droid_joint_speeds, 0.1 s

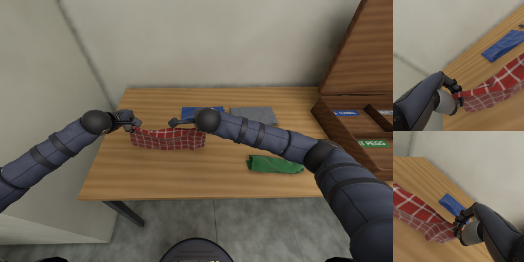R joints 59 21 -75 103 21 -83 70, 566 -9 176, 13 0 -99, 99 8 13, 0, tips 16 42 122, 23 56 124, 6 58 124, -11 43 56, -22 42 51. L joints 35 54 -44 114 29 -68 50, 562 264 175, 14 0 -99, -99 -1 -14, 0, tips 15 -41 122, 23 -56 124, 6 -56 124, -11 -43 56, -22 -41 51. Torso joints 774. Base. Head 0 50. Camera 127 0 681, 64 0 -77, 0 -100 0

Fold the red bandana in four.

[0.00, 0.00, 0.00, 0.00, 0.00, 0.00, 0.00, 1.00, 0.000, 0.000, 0.000, 0.000, 0.000, 0.000, 0.000, 0.000, 0.000, 0.000, 0.000, 0.000, 0.000, 0.000, 0.000, 0.00, 0.00, 0.00, 0.00, 0.00, 0.00, 0.00, 1.00, 0.000, 0.000, 0.000, 0.000, 0.000, 0.000, 0.000, 0.000, 0.000, 0.000, 0.000, 0.000, 0.000, 0.000, 0.000, 0.000, 0.000, 0.000, 0.00, 0.00, 0.00]
